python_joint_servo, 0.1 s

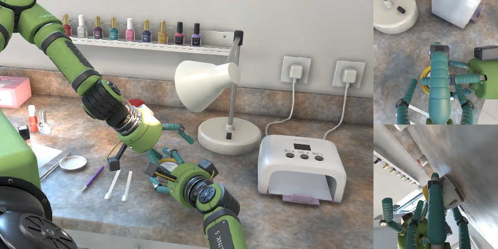R joints 47 16 -65 86 -82 27 -141, 494 179 44, 17 96 -21, -3 -20 -98, 72. L joints -54 133 36 132 36 -45 126, 508 168 70, 67 -18 -72, 12 -93 35, 96. Torso joints 721. Camera 31 -489 548, 55 71 -43, 80 -59 4
right.servo_j([0.819, 0.275, -1.141, 1.508, -1.430, 0.472, -2.465])
right.gripper.move(0.072)
left.servo_j([-0.937, 2.325, 0.636, 2.310, 0.624, -0.790, 2.205])
left.gripper.move(0.096)
torso.move(0.721)

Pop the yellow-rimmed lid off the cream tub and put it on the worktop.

right.servo_j([0.820, 0.275, -1.143, 1.506, -1.431, 0.473, -2.463])
right.gripper.move(0.056)
left.gripper.move(0.067)
